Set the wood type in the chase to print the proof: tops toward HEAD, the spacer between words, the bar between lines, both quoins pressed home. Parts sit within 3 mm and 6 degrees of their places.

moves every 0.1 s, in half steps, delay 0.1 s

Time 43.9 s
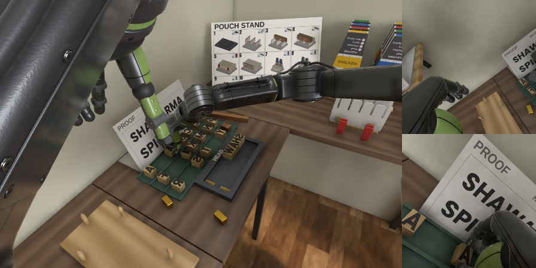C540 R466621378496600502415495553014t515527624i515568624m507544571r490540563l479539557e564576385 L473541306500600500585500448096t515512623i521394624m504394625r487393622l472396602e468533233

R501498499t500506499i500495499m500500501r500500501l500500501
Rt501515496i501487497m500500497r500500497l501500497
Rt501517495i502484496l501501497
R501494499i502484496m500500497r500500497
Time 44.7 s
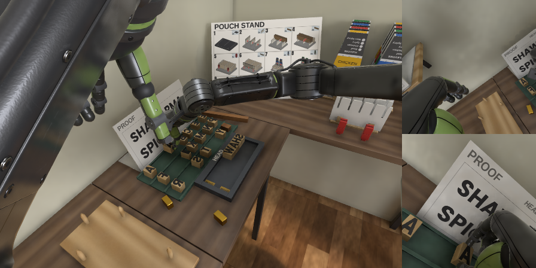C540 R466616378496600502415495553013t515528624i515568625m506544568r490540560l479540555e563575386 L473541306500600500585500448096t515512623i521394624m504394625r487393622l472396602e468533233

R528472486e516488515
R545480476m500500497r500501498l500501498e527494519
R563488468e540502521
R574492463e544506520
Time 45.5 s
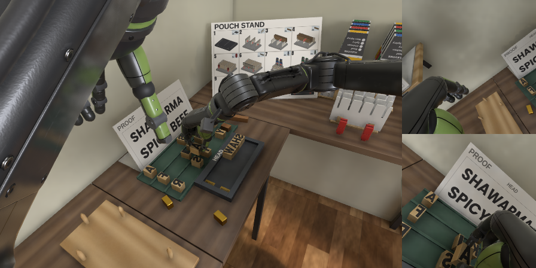C540 R490611366495600502415495552013t515528624i515568625m506545563r490542557l478542551e577574393 L473541306500600500585500448096t515512623i521394624m504394625r487393622l472396602e468533233

R565510464
R554514471
R535520482
R518520490500500500500
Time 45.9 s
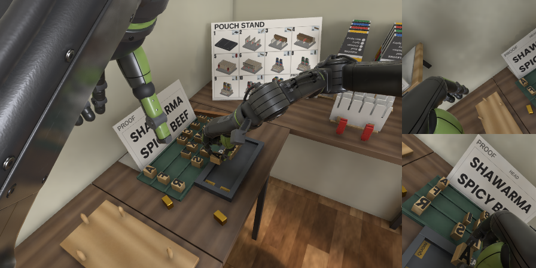C540 R502613360496600502415495552013t515528624i515568625m506545563r490542556l478542551e585577394 L473541306500600500585500448096t515512623i521394624m504394625r487393622l472396602e468533233

R507512493
hold
R501500499
hold
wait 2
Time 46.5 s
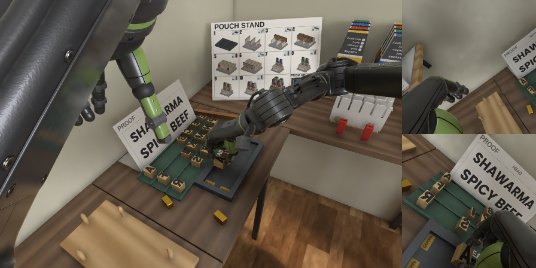C540 R504616359496600502415495552013t515528624i515568625m506545563r490542556l478542551e587578394 L473541306500600500585500448096t515512623i521394624m504394625r487393622l472396602e468533233

R501508501
R503518503
R504518504
R501514507e507498502
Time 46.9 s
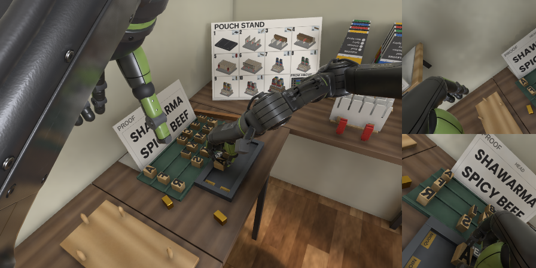C540 R504619359496600502415496552013t515528624i515568625m506545563r490542556l478542551e587579394 L473541306500600500585500448096t515512623i521394624m504394625r487393622l472396602e468533233

R501510507
R501504504
hold
hold
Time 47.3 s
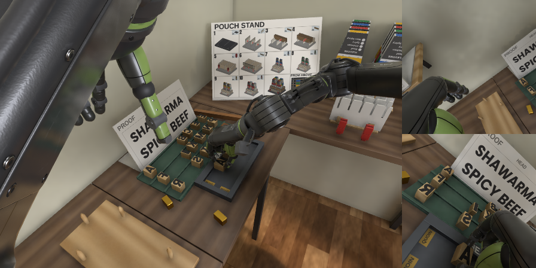C540 R504621361496600502415495552013t515528624i515567625m506545563r490542556l478542551e589579394 L473541306500600500585500448096t515512623i521394624m504394625r487393622l472396602e468533233

hold
Rt500508498i501492498
Rt500499500i500499500
Rt500498500i500502500
Rt500496500i500504500
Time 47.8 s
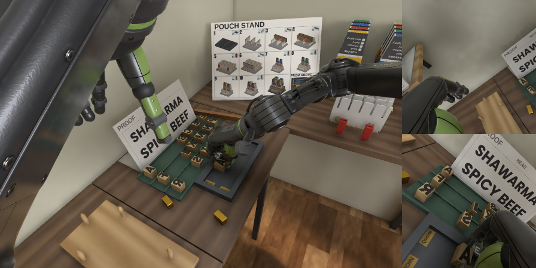C540 R504621361496600502415495552015t515526624i515568625m506545563r490542556l478542551e589579394 L473541306500600500585500448096t515512623i521394624m504394625r487393622l472396602e468533233

Rt500493500i500506500m500499503r500499502l500499501
Ri500506500m500499507r501497503l500500503
Ri500503500m500498507r500498506l500499504
Rm500499507r500499504
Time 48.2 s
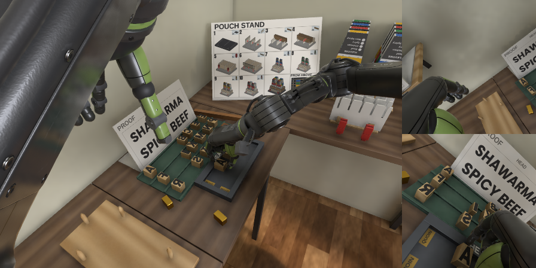C540 R504621361496600502415495552024t515520624i515575625m506544568r490540558l478541553e589579394 L473541306500600500585500448096t515512623i521394624m504394625r487393622l472396602e468533233

R501490499m500500505r500500503l501498505
R500474500r500500502l501498503
R495466497r500500502l501499503
R482470489r500500502
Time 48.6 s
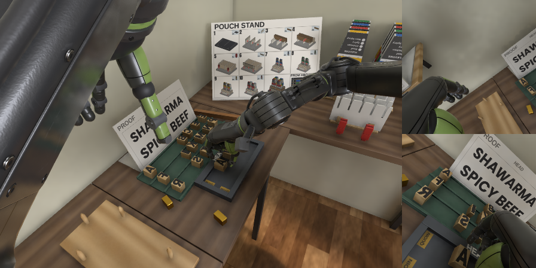C540 R503617361495600502415495552025t515519624i515575625m506543574r490540563l479539558e588578395 L473541306500600500585500448096t515512623i521394624m504394625r487393622l472396602e468533233

R465478478r500500502l500500502
R440480468r500500502l500500501
R427486460m500500501
R422494457e417500464
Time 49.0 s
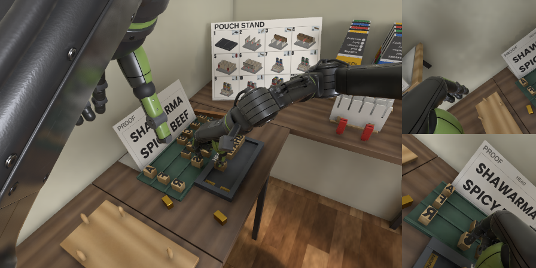C540 R494613356496600502415495552025t515519624i515575625m506543574r490540565l478539560e578578392 L473541306500600500585500448096t515512623i521394624m504394625r487393622l472396602e468533233

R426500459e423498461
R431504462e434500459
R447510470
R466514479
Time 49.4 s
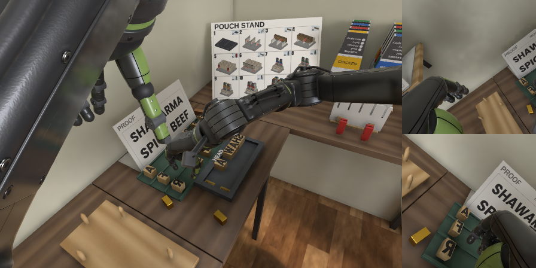C540 R478614347496600502415496552025t515519624i515575625m506543574r490540565l478539560e562578383 L473541306500600500585500448096t515512623i521394624m504394625r487393622l472396602e468533233

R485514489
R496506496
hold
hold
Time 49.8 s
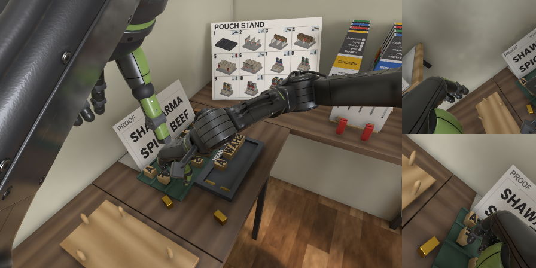C540 R474617345496600502415495552025t515519624i515575625m506543574r490540565l478539560e558579379 L473541306500600500585500448096t515512623i521394624m504394625r487393622l472396602e468533233

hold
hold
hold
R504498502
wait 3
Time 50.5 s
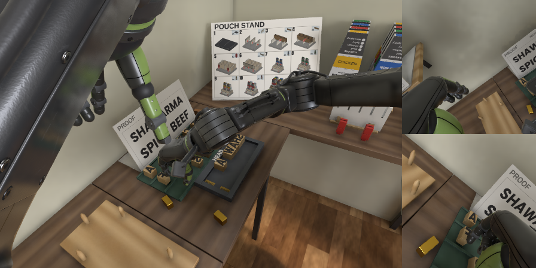C540 R474617345496600502415495552025t515519624i515575625m506543574r490540565l478539560e558579380 L473541306500600500585500448096t515512623i521394624m504394625r487393622l472396602e468533233

R506490510500496500500t500501500
R513484523500494500500t501507500i501494500m500500499r500501499l501500499
R519484537500488500500t500501500i500499500m500501500r500500501l501500500
R521492542500482500500t501507499i501493499m500500498r500500499l500500499
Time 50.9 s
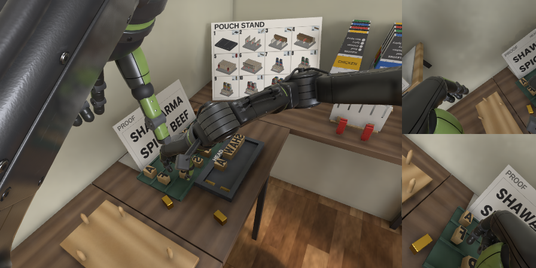C540 R476615348496600502413495549021t515522624i515572625m506543574r490540565l479539559e560579382 L472541306500600500585500448096t515512623i521394624m504394625r487393622l472396602e468533233

R518504532500484500500t500499500i500501500m500500501r500500501l500500501
R513514518499488501500t500506499i500495499m500500499r500501500l500500499
R505510506499492501500t500511498i501490498m500500497r500501498l500500498
Rt501515497i502485497r500500497l501500497
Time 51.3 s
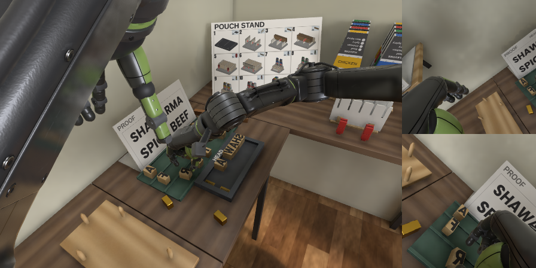C540 R479616355495600501408495539016t515525624i516569624m506544573r490540565l479539559e568578387 L473541306500600500585500448096t515512623i521394624m504394625r487393622l472396602e468533233

Rt499495501i499504501m500500502r500500501l500500501
R501498499t499489502m500500502
R501500499m500500502r500500502l500500502
R500508500m500500501r500500501
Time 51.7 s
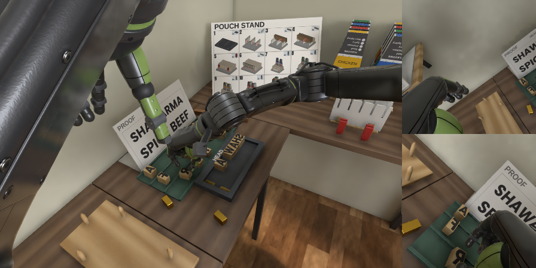C540 R479616355495600501408495538016t515525624i515569625m506543573r490540566l479539559e569578387 L473541306500600500585500448096t515512623i521394624m504394625r487393622l472396602e468533233

R500518500
R500522500
R500518500
R500508500
